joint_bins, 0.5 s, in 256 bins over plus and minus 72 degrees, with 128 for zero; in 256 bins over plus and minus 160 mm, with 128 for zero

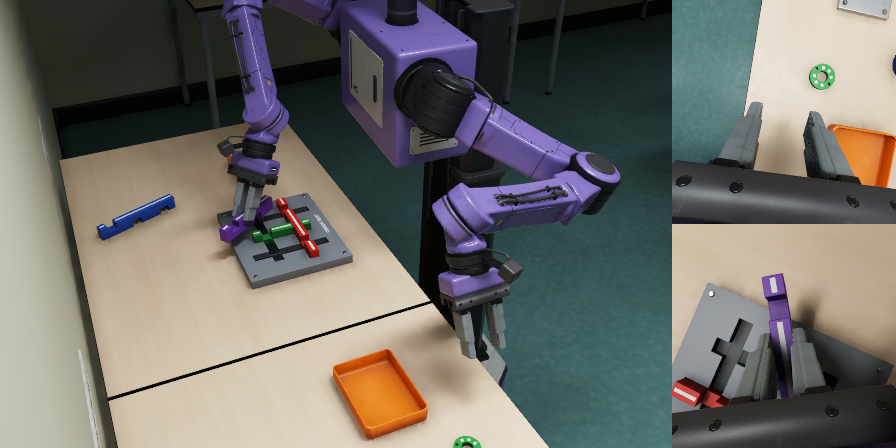R joints 125 2 50 115 65 39 73, 428 72 92, 37 29 -88, 61 -79 0, 19. L joints 116 146 76 131 7 122 32, 171 630 134, -3 42 -91, 100 7 0, 42. Torso joints 676. Base. Camera 633 1354 936, -25 -79 -57, -95 32 -3

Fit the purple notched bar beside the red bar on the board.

133 128 132 147 116 155 168 1 128 128 128 128 128 128 128 114 128 128 128 128
